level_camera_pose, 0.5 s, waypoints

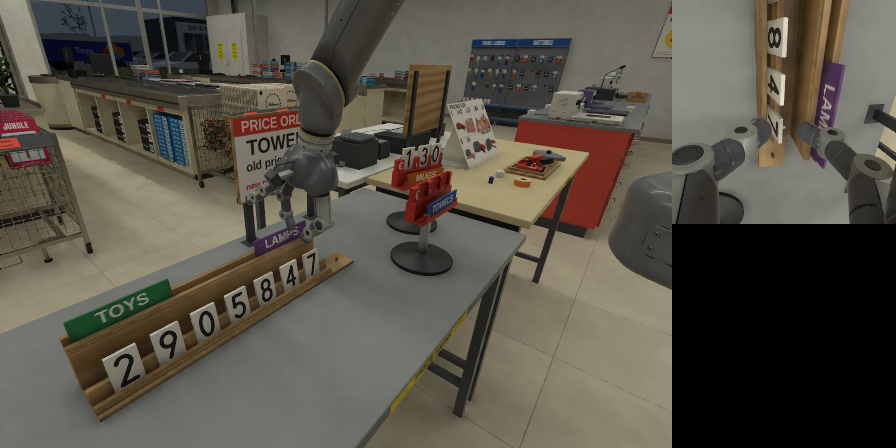R -67 305 624, -19 97 17, -73 -25 63, 23, tips 0 -24 176, 30 119 162, 0 22 178, -30 122 159. Base. Camera 1289, 1 43 90, 100 -2 0
R483576406481597517427475563023t500500500i500500500m500500500r500500500 B500500500

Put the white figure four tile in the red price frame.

R478589404482597516426476563023i500502498r500503497
